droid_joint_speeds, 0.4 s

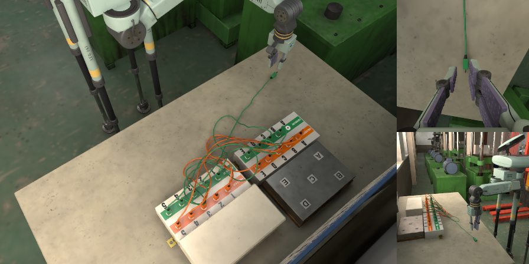R joints -92 110 93 87 73 86 85, 609 427 98, 3 6 -100, -98 -20 -4, 21. Torso joints 619. Base. Camera 1114 -344 1009, -41 32 -86, 60 80 1

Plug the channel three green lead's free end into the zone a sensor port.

[0.05, 0.00, 0.10, 0.15, 0.31, 0.01, -0.25, 0.82, 0.000, 0.000, 0.000, 0.000]
